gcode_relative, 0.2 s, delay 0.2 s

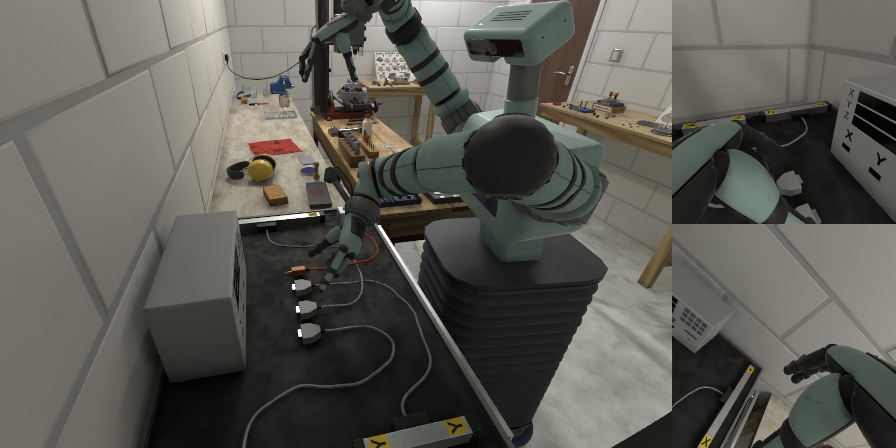R 468 -9 365, 0 0 -100, 100 0 0, 81, tips 13 -10 103, 18 89 104, 3 89 105. L 509 267 94, 70 10 -71, 13 -99 0, 61, tips 13 10 103, 13 -89 104, 5 -37 63. Base. Camera 519 741 468, -8 -86 -51, -100 8 1

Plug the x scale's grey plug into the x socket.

T2 G91 G1 X2.5 Y0.6 Z-5.8 A-0.4 B1.2 C0.0 S50.0
T2 M100 (thumb) 0.1 -8.8 0.9
T2 M100 (index) -0.1 9.1 0.7
